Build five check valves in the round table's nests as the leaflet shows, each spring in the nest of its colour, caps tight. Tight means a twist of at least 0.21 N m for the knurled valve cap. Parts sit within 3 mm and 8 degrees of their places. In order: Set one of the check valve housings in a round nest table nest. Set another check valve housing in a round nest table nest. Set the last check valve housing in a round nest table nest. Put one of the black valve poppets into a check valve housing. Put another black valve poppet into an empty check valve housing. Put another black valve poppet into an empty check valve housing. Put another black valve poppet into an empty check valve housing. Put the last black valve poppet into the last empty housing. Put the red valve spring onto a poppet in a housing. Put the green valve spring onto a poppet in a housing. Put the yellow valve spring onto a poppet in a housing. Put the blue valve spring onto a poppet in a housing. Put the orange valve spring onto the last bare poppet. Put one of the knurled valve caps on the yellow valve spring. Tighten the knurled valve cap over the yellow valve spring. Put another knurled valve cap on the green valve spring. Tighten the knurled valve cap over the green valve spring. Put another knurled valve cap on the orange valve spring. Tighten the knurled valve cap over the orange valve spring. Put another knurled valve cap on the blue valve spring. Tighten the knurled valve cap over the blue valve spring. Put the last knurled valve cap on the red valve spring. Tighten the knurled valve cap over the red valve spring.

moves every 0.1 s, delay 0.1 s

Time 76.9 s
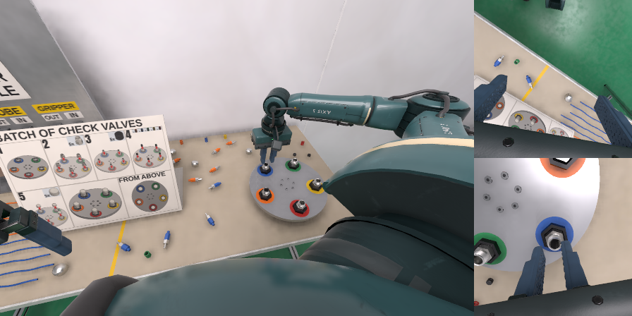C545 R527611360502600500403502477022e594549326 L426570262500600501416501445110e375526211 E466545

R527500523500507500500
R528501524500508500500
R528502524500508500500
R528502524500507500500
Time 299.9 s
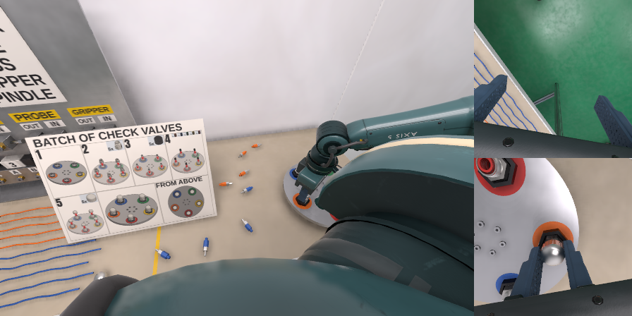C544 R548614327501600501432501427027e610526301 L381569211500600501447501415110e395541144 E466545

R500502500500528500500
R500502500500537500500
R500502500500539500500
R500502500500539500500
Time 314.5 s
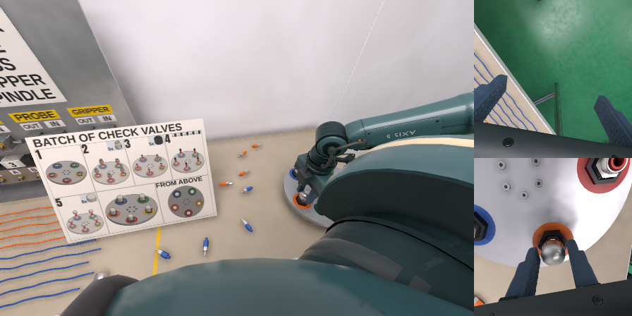C544 R548615327500600502545502411035e609524303 L381569211500600501447501415110e395541144 E466545

R500500500500448500500
R500500500500447500500
R500500500500448500500
R500500500500448500500
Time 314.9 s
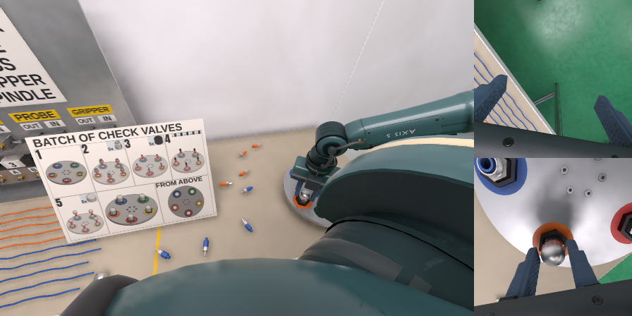C544 R548615327499600501595501469035e608523303 L381569211500600501447501415110e395541144 E466545

R500500500500448500500
R500500500500448500500e501501499
R500500500500448500500
R500500500500448500500
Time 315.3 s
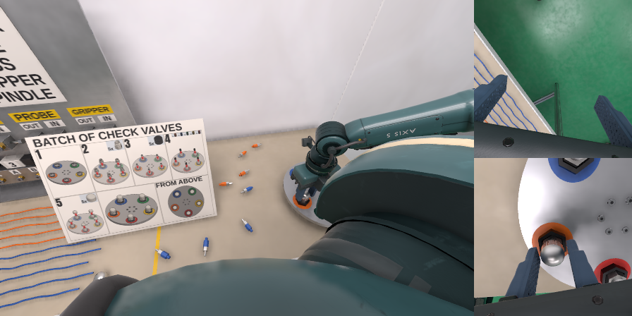C544 R548615327499600500589501545035e608523303 L381569211500600501447501415110e395541144 E466545

R500500500500448500500
R500500500500447500500
R500500500500447500500
R500500500500448500500
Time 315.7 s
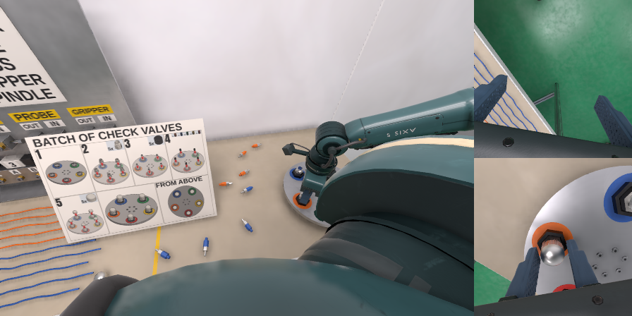C544 R548615327499600499540501592035e608522304 L381569211500600501447501415110e395541144 E466545

R500500500500448500500
R500500500500448500500
R500500500500448500500
R500500500500448500500
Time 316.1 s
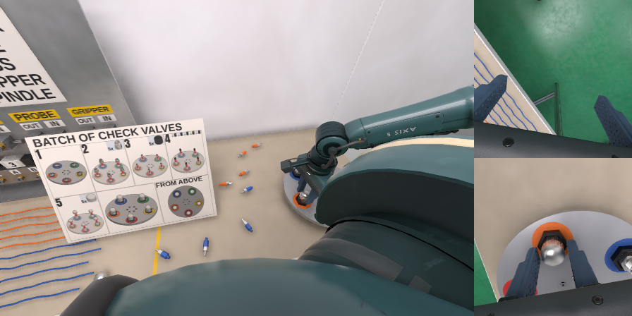C544 R548615327500600499455501589035e607521304 L381569211500600501447501415110e395541144 E466545

R500500500500447500500e500501500
R500500500500448500500
R500500501500448500500
R501500500500447499500
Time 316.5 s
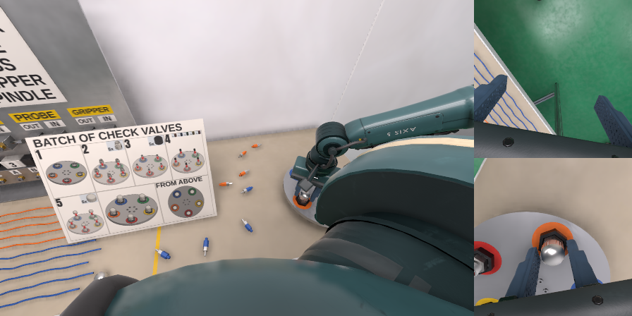C544 R548615327501600500405501531035e607521304 L381569211500600501447501415110e395541144 E466545

R500500500500448499500
R500500500500448500500
R500500500500448500500
R500500500500453500500
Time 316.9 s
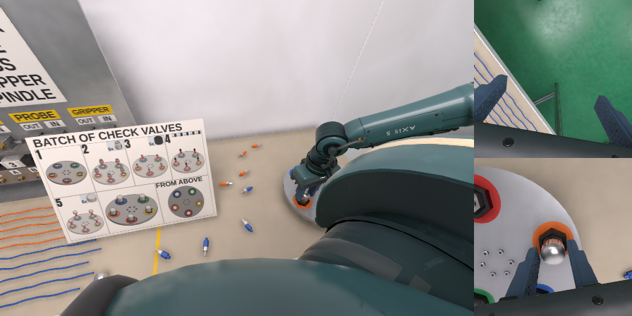C544 R548615327501600501407502463035e606520305 L381569211500600501447501415110e395541144 E466545

R499500500500472500500
R500500500
hold
hold
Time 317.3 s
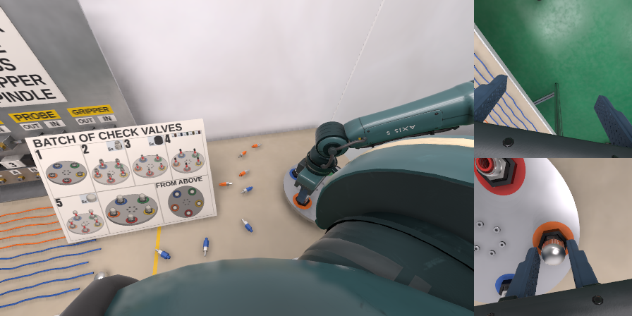C544 R548615327501600501432502427035e606519305 L381569211500600501447501415110e395541144 E466545

R500500500500500500488
hold
hold
hold
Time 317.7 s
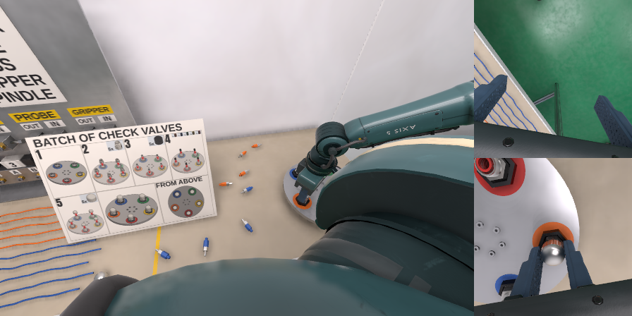C544 R548615327501600501432502427027e606519305 L381569211500600501447501415110e395541144 E466545

R500500500500500500494
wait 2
R500500500500503500500
R500501500500515500500
R500502500500526500500
R500502500500531500500
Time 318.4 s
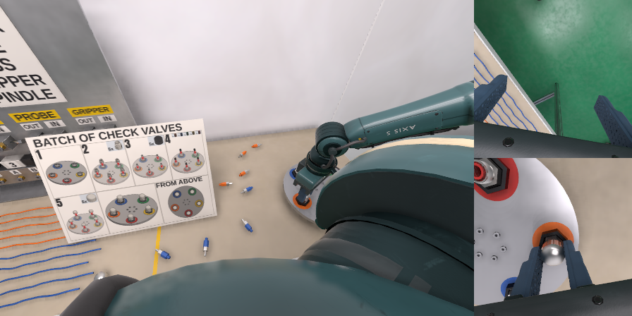C544 R548615327501600501422502438027e606519305 L381569211500600501447501415110e395541144 E466545

R500502500499532500500
R500502500500533500500
R500502500500532500500
R500502501500532501500
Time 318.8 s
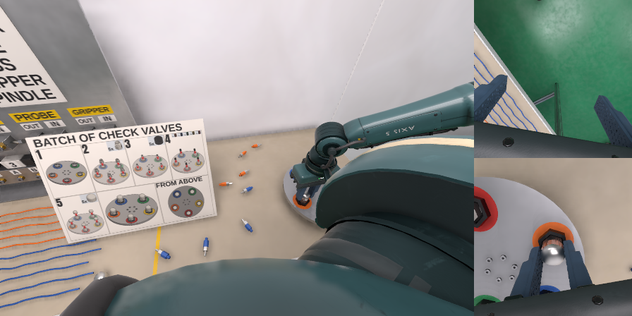C544 R548615327502600501403502474027e606520305 L381570211500600501447501415110e395541144 E466545

R500502500500532501500
R500502500500532500500
R500502500500532500500
R500502500500532500500
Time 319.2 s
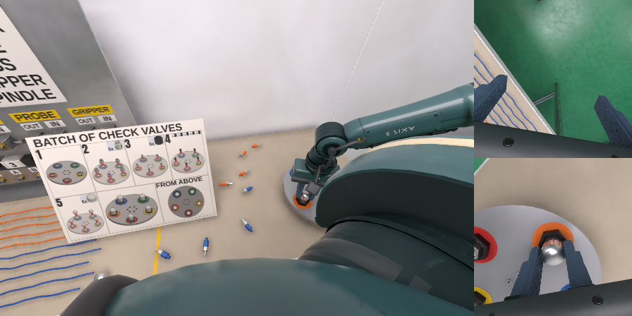C544 R548615327502600500404502527027e606520305 L381569211500600501447501415110e395541144 E466545

R500501501500532500500
R500501501500532501500
R500502501500533501500
R500502500500533500500
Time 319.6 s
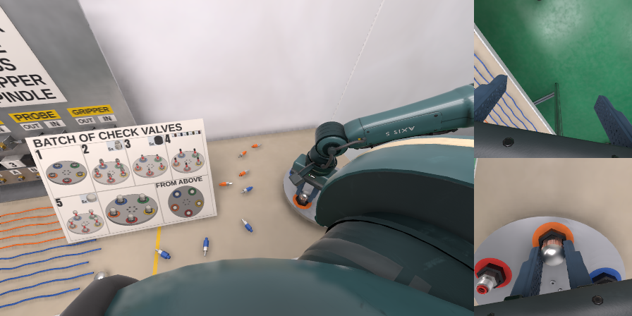C544 R548615327501600499423502564027e607520305 L381569211500600501447501415110e395541144 E466545

R500502500500532500500
R500501501500532500500
R500502501500532500500
R500502501501532500500
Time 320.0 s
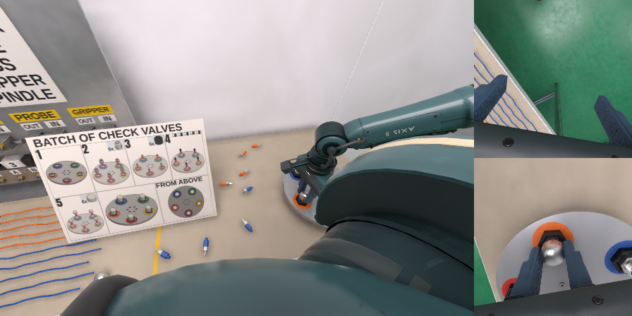C544 R548615327501600498461502592027e607521305 L381569211500600501447501415110e395541144 E466545

R500501501501532500500
R500502501500533500500
R500502501500533500500
R500501501501532500500
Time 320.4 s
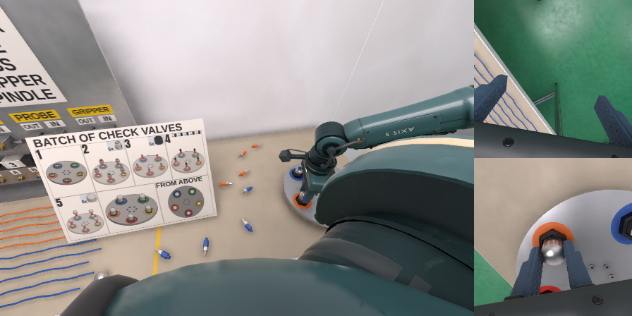C544 R548615327500600498515502599027e607521304 L381569211500600501447501415110e395541144 E466545

R500501501501532500500
R500502501500532500500
R500502501500532500500
R500502501501531500500
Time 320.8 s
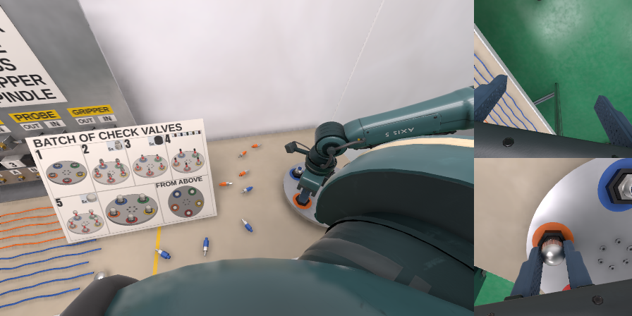C544 R549612325499600498559502581027e608518302 L381566210500600501447501415110e395538143 E466545

R500501501501529500500
R500501501500518500500
hold
hold
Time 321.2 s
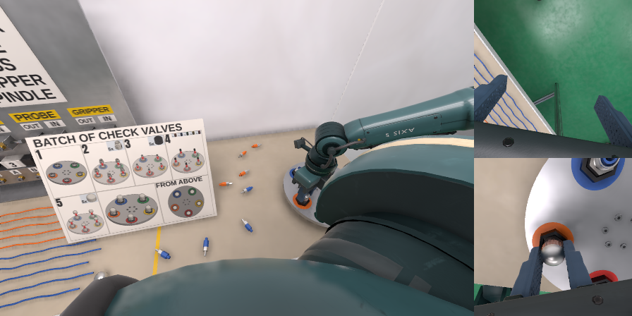C544 R548615327499600499582502558027e607522304 L381569211500600501447501415110e395541144 E466545

R500501501501502500500
R500501501501504500500
R500501501500505500500
R500501501500505500500
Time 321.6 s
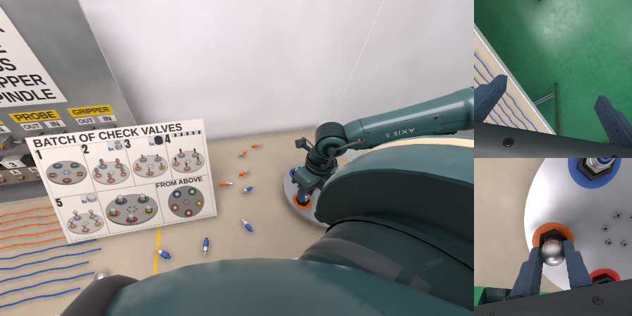C544 R548615327499600499584501554027e607522304 L381569211500600501447501415110e395541144 E466545

R500501501500506500500
R500501501500506500500
R500501501500505500500
R500501501501505500500
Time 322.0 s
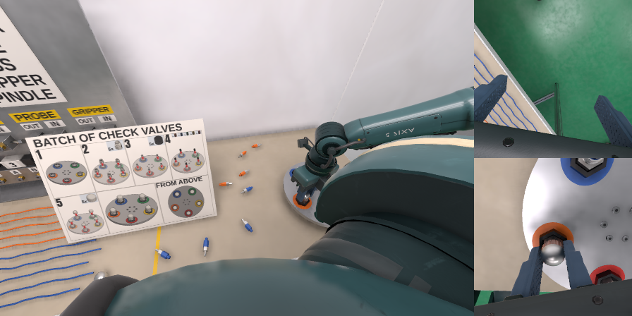C544 R548615327499600499588502547027e607522304 L381569211500600501447501415110e395541144 E466545

R500501501501506500500
R500502501500506500500
R500502501500505500500
R500501501500505500500
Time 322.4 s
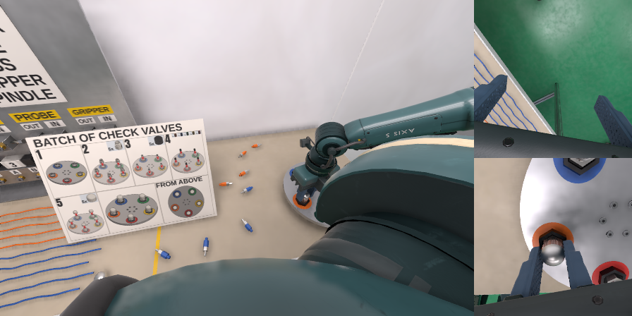C544 R549612325499600500592501540027e608518302 L381566210500600501447501415110e395538143 E466545

R500501501500506500500
R500501501500506500500
R500501500500504500500
R500501500500503500500
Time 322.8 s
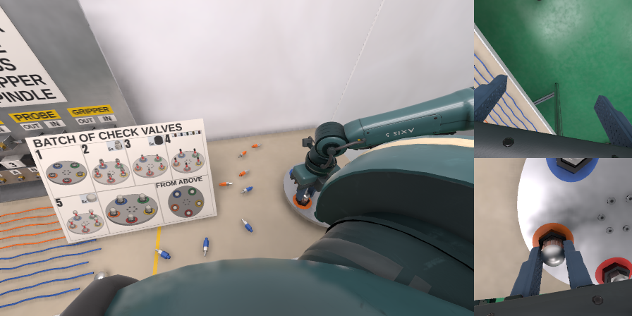C544 R548615327499600500594501533027e607522304 L381569211500600501447501415110e395541144 E466545

hold
R500501500500502500500
R500501500500502500500
R500501500500502500500
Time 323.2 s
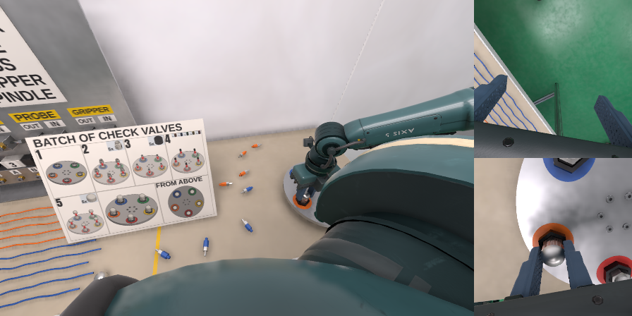C544 R548615327499600500595501530027e607522304 L381569211500600501447501415110e395541144 E466545

R501501500500504500500
R501501500500505500500
R501501500500505500500
R500501500500505500500
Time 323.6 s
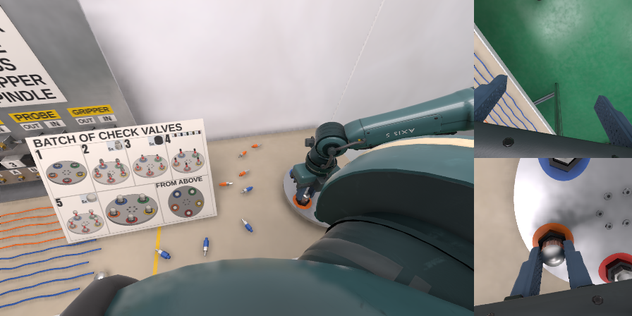C544 R548615327498600500597502525027e608522304 L381569211500600501447501415110e395541144 E466545

R500501500500506500500
R500501500500506500500
R500501500500505500500
R500501500500505500500
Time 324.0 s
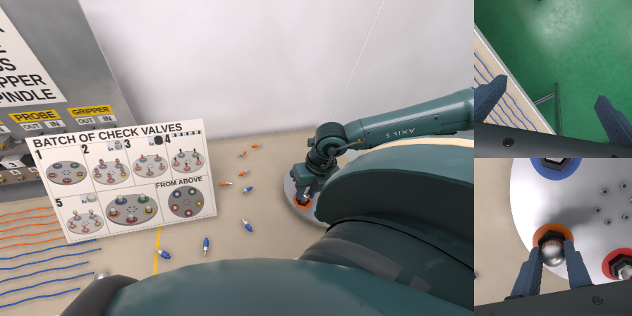C544 R548615327498600500599502517027e608522304 L381569211500600501447501415110e395541144 E466545

R500501500500505500500
R500501500500505500500
R500500500500506500500
R500501500500506500500
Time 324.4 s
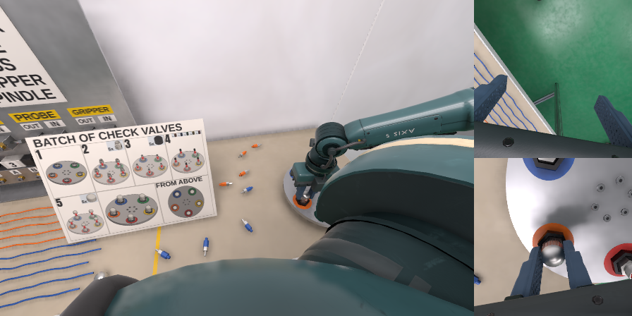C544 R548615327498600500599502511027e608522304 L381569211500600501447501415110e395541144 E466545

R500501500500506500500
R500501500500506500500
R500501500500504500500
R500501500500503500500
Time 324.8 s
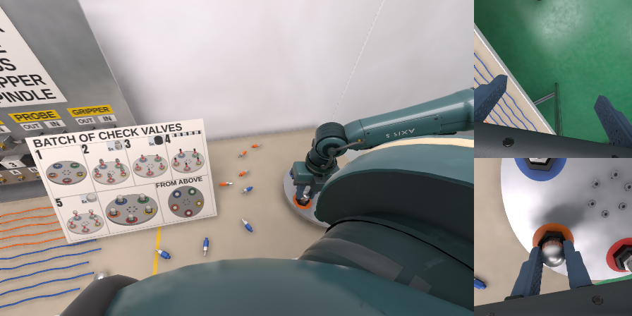C544 R548615327498600501600501502027e608522304 L381569211500600501447501415110e395541144 E466545

R500501500500503500500
hold
R500501500500503500500
hold
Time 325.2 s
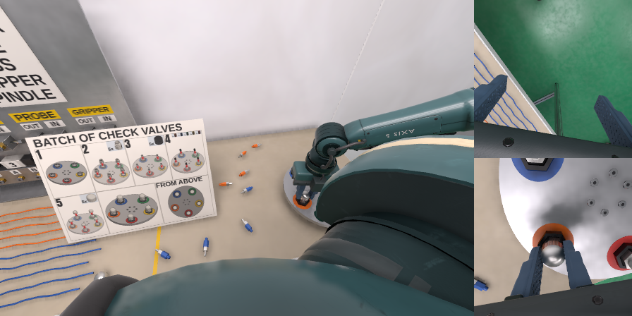C544 R548615327499600501600501500027e608522304 L381569211500600501447501415110e395541144 E466545

R500501500500502500500
R500501500500503500500
hold
R500501500499503500500
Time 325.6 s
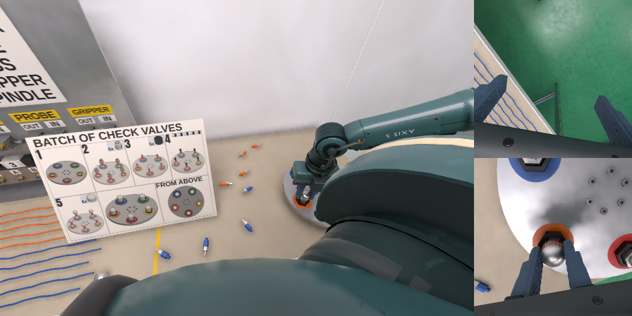C544 R548615327499600501600501497027e608522304 L381569211500600501447501415110e395541144 E466545

R500500500500500500500
hold
hold
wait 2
R500500500500500500514
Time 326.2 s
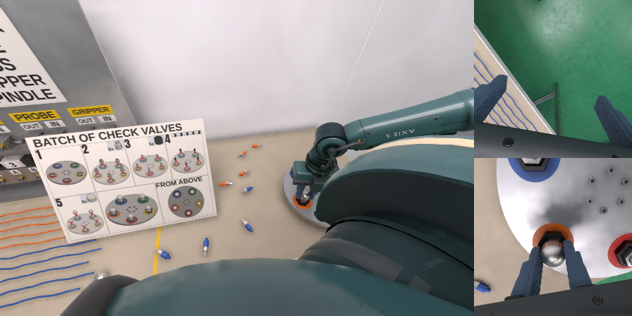C544 R548615327499600501600501496027e608522304 L381569211500600501447501415110e395541144 E466545

R500500500500500500509
hold
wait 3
R500496500
R500490500
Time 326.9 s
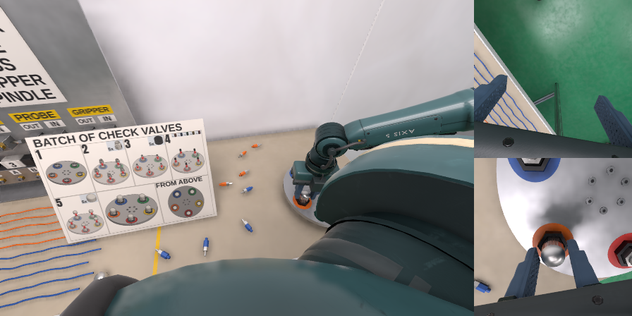C544 R548615327499600501600501496036e608522304 L381569211500600501447501415110e395541144 E466545

R500484500
R499481501
R497482503
R494485507500498500500
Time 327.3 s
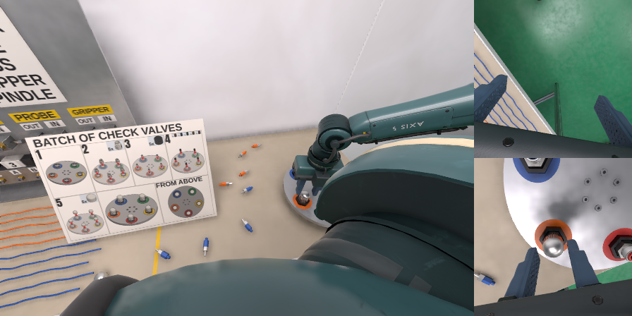C544 R548610327499600501600501496036e608519301 L381569211500600501447501415110e395541144 E466545

R489490514501493500500
R483495520502488501500
R479500525502485501500
R477501528502484500500
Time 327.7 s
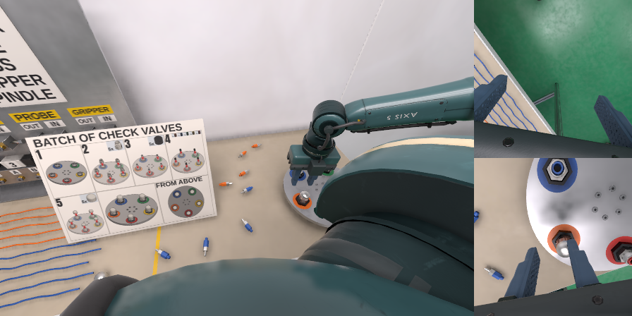C544 R543604333498600502600502506036e608523304 L381569211500600501447501415110e395541144 E466545

R476501530502485500500
R476501530503485501500
R475500529503485501500
R475500530503484501500
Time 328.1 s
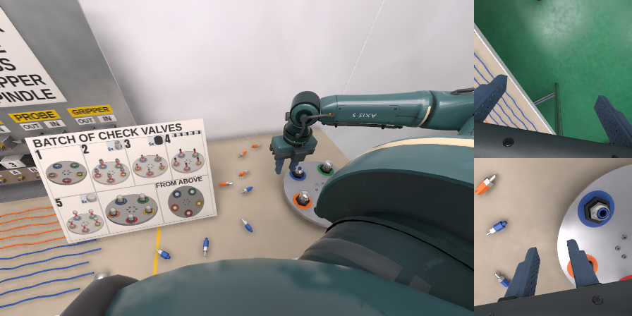C544 R533605345496600505596502529036e603539314 L381569211500600501447501415110e395541144 E466545

R475501530503484501500
R474501530503485501500
R473501528503485501500
R471503525503485502500
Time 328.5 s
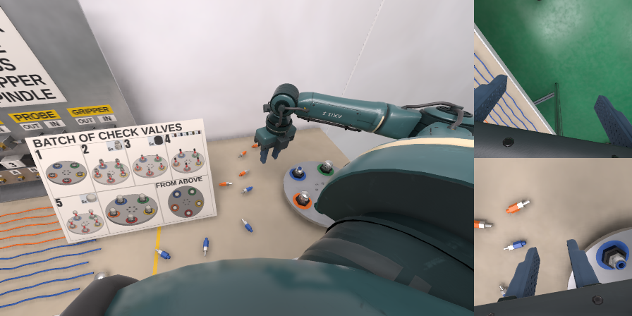C544 R522605358493600507586502551036e593554323 L381569211500600501447501415110e395541144 E466545

R470504523503485503500
R469504523504485503500
R468504522504485503500
R467504521503486504500
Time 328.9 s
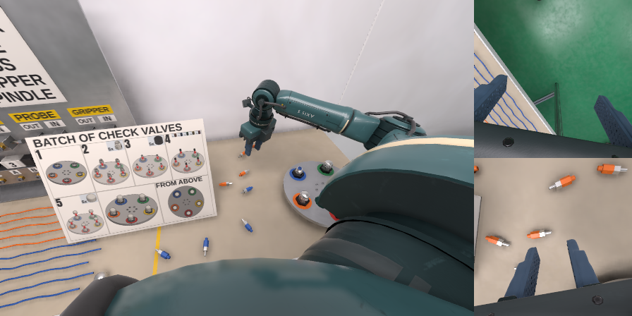C544 R509607369488599509572502569036e581563329 L381569211500600501447501415110e395541144 E466545

R467505522503486504500
R468505522503485504500
R468504521504485504500
R469504520504485503500
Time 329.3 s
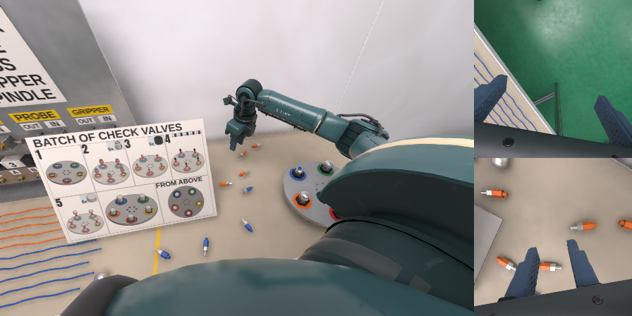C544 R495609378481598510555503584036e568567334 L381569211500600501447501415110e395541144 E466545

R470504516503487503500
R470504512502489503500
R470506507502492503500
R470508503502495502500
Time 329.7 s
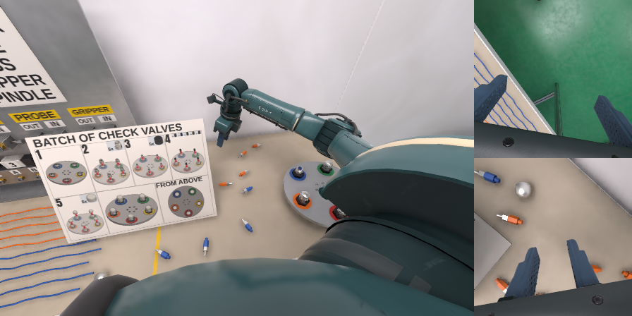C544 R481611385474596509536501593036e555569337 L381569211500600501447501415110e395541144 E466545

R471510500501497501500
R471510498501497501500
R474509497501497502500
R478508498501497502500
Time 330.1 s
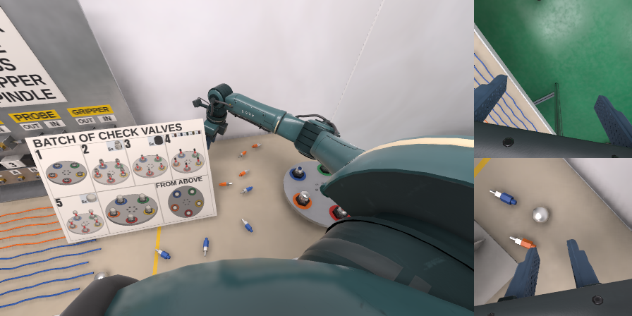C544 R470614386472596508531501595036e544570338 L381569211500600501447501415110e395541144 E466545

R482510499500498501500
R486512499500499500500
R491513500
R495513501
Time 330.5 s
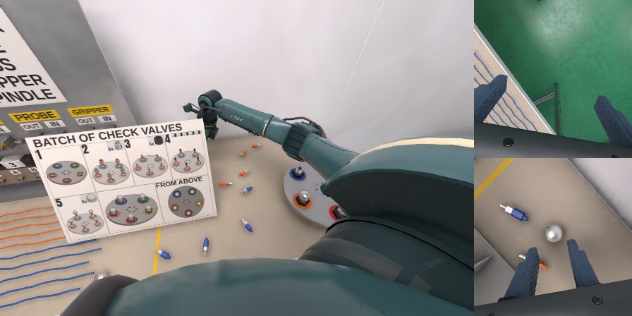C544 R460619385470595508527501596036e537571337 L381569211500600501447501415110e395541144 E466545

R497510501
R498507501
R499504500
hold
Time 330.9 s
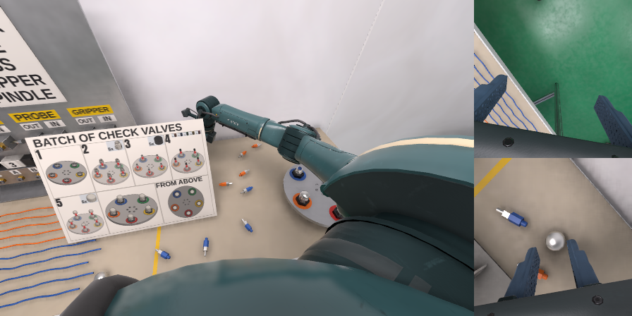C544 R459623385470595508527500596036e535572336 L381569211500600501447501415110e395541144 E466545

hold
R500500500
R500501501
R499502501
R498503501
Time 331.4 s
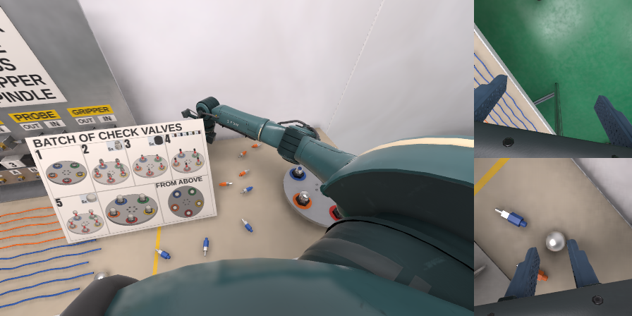C544 R459624385470595508527500596036e535573336 L381569211500600501447501415110e395541144 E466545

R498504502500500501500
R499504503
R499505502
R498505502
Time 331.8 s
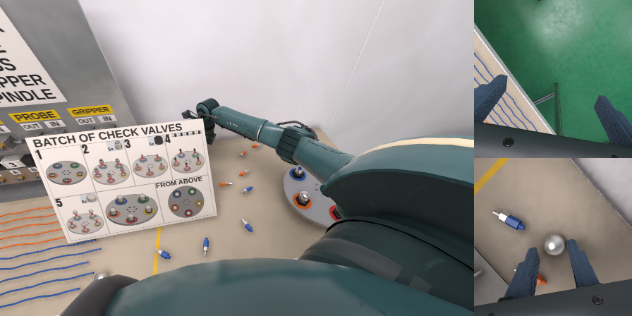C544 R458625386469595508527501596036e534573336 L381569211500600501447501415110e395541144 E466545

R498505501
R498504501
R499505500
R498506500
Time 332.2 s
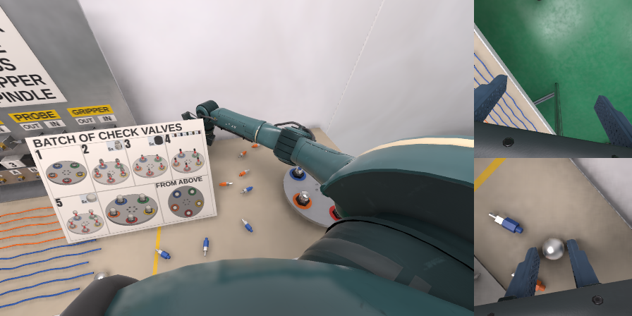C544 R457628387469595508527501596036e532573335 L381569211500600501447501415110e395541144 E466545

R498506500
R499504501
R500503501
hold
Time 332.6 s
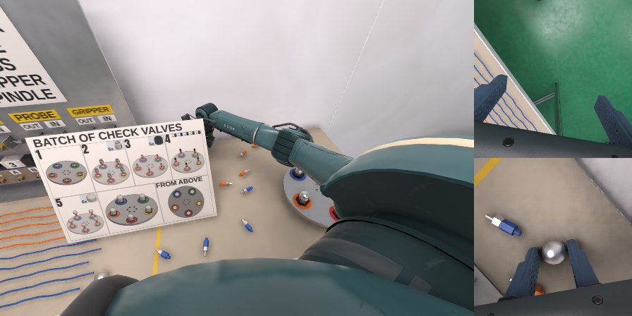C544 R457630387469595508527501596036e531574335 L381569211500600501447501415110e395541144 E466545

hold
hold
R500500500500500500487
hold
hold
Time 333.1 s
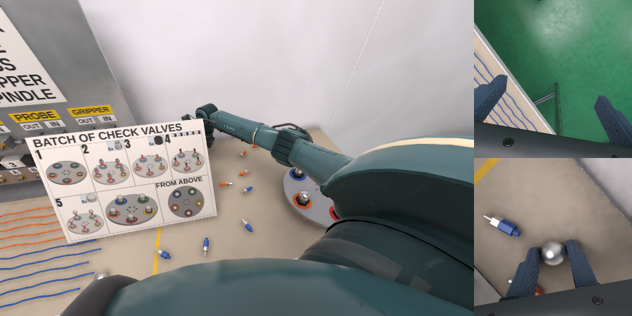C544 R456630387469595508527501596029e531574335 L381569211500600501447501415110e395541144 E466545

hold
hold
R500500500500500500495
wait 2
R501496499
R502492499
R503487499
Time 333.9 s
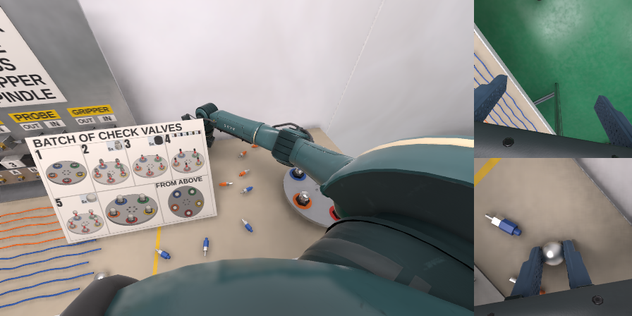C544 R457629387469595508527500596027e531574335 L381569211500600501447501415110e395541144 E466545

R505482499
R509481499
R514482500
R521484500500498500500
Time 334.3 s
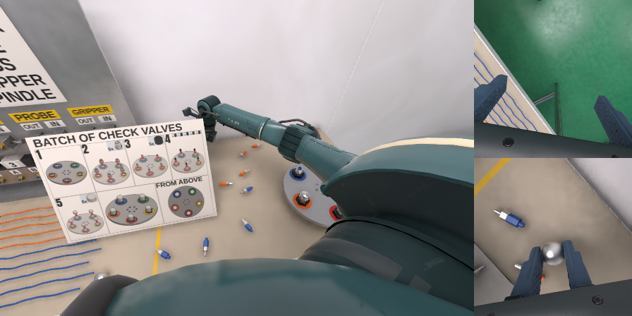C544 R460622386469595508527500596027e535572336 L381569211500600501447501415110e395541144 E466545

R529485501499496500500
R535484501499495500500
R538484500500495500500
R537486497500494500500
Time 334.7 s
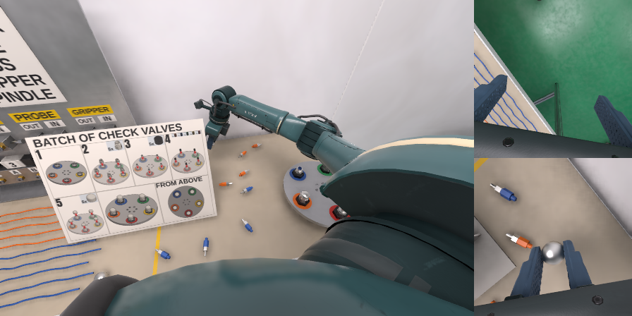C544 R473615387469595506522501598027e547570337 L381569211500600501447501415110e395541144 E466545

R535488495500491500500
R534491492500487500500
R534494489499484499500
R533495486499484499500
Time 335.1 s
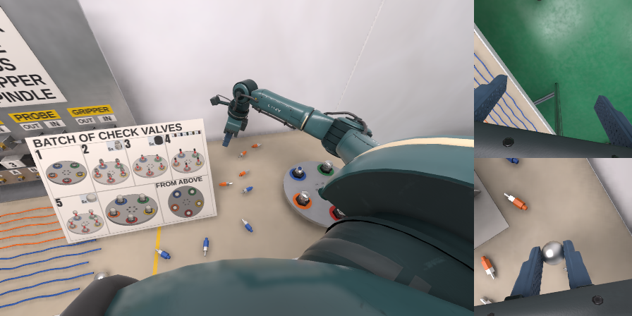C544 R488610384468595502506500600027e562567336 L381569211500600501447501415110e395541144 E466545

R532495486500484500500
R533494486500483500500
R533494486499483500500
R533495487499483500500
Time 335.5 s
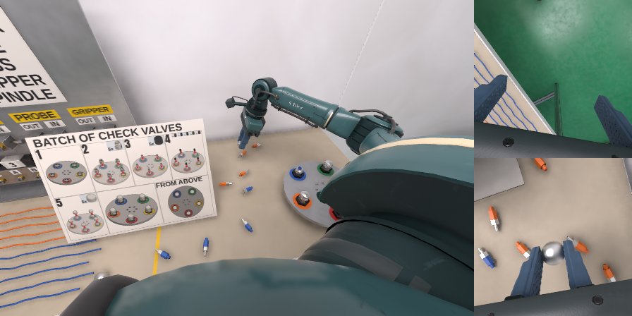C544 R503608378469595494481500598027e574564332 L381569211500600501447501415110e395541144 E466545

R533495488500483500500
R533495486500483500500
R533496486500483500500
R531497485500483500500
